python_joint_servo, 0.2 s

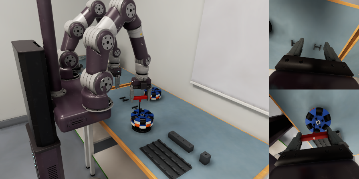R joints -13 6 31 118 2 25 121, 340 -120 192, 0 2 -100, 94 -33 0, 83. L joints 0 21 16 125 0 18 0, 355 187 163, 0 0 -100, 1 100 0, 70. Torso joints 776. Base. Camera -246 -859 669, 54 73 -41, 81 -58 4
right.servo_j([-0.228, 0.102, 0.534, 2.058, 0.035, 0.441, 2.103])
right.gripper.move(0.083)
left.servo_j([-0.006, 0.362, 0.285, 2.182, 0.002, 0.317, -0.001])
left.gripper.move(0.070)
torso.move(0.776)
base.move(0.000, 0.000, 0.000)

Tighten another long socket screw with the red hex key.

right.servo_j([-0.229, 0.087, 0.524, 2.062, 0.033, 0.462, 2.035])
right.gripper.move(0.074)
left.servo_j([-0.006, 0.361, 0.284, 2.182, 0.002, 0.318, -0.001])
